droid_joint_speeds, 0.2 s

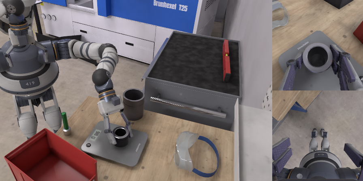R joints 169 5 77 80 -30 -98 71, 281 25 210, 0 0 -100, 0 -100 0, 120. L joints 124 36 82 68 73 60 42, 683 268 58, 70 5 -71, 7 -100 0, 59. Torso joints 398. Camera 1236 39 698, -72 37 -58, 43 90 3

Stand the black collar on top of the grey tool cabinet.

[-0.01, -0.01, -0.01, -0.01, 0.00, 0.00, -0.01, 0.00, 0.10, -0.06, 0.04, -0.12, 0.11, 0.10, -0.13, 0.63, 0.000]
